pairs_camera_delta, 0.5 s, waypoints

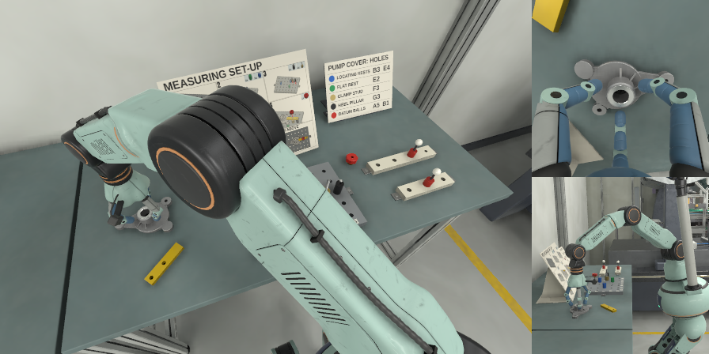R -314 89 671, -1 62 79, -91 -33 25, 57, tips 0 -37 146, 31 18 146, -32 18 147. Base. Head -18 52. Camera 624, 0 -62 -79

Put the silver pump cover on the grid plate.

position x=+0 y=+4 z=+6 rotation rx=+0.1 ry=-0.1 rz=+0.0 grip=-9 thumb thumb_x=+0 thumb_y=+5 thumb_z=+0 index index_x=-4 index_y=-2 index_z=+0 middle middle_x=+5 middle_y=-2 middle_z=+0 | base forward=+0 left=+0 turn_left=+0.0 | head pan=+0.1 tilt=+0.0
